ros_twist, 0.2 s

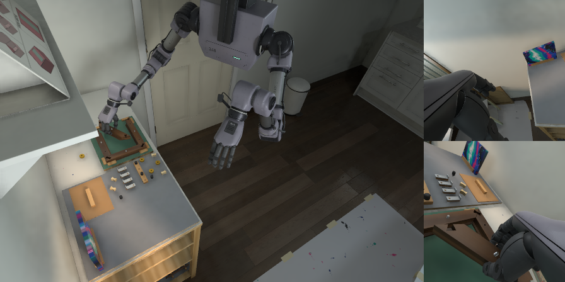R 420 -458 97, 3 0 -100, 100 1 3, 26, tips 15 25 124, 22 66 125, 5 66 125, -12 42 56, -28 40 52. L 520 209 436, 0 0 -100, -100 0 0, 96, tips 15 12 123, 26 -105 124, 5 -106 125, -16 -106 122, -40 -102 103. Base. Camera 1091 416 1142, -62 -27 -73, -47 88 8

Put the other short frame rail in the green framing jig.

right_twist: {linear: {x: -0.069, y: -0.079, z: -0.002}, angular: {x: 0.01, y: 0.01, z: 0.88}}
right_gripper: {position: 0.011}
right_thumb: {thumb_x: 0.000, thumb_y: 0.000, thumb_z: 0.000}
right_index: {index_x: 0.000, index_y: 0.000, index_z: 0.000}
right_middle: {middle_x: 0.000, middle_y: 0.000, middle_z: 0.000}
right_ring: {ring_x: 0.000, ring_y: 0.000, ring_z: 0.000}
right_little: {little_x: 0.000, little_y: 0.000, little_z: 0.000}
left_twist: {linear: {x: 0.000, y: 0.000, z: 0.000}, angular: {x: 0.00, y: 0.00, z: 0.00}}
left_gripper: {position: 0.096}
left_thumb: {thumb_x: 0.000, thumb_y: 0.000, thumb_z: 0.000}
left_index: {index_x: 0.000, index_y: 0.000, index_z: 0.000}
left_middle: {middle_x: 0.000, middle_y: 0.000, middle_z: 0.000}
left_ring: {ring_x: 0.000, ring_y: 0.000, ring_z: 0.000}
left_little: {little_x: 0.000, little_y: 0.000, little_z: 0.000}
cmd_vel: {linear: {x: 0.000, y: 0.000}, angular: {z: 0.00}}
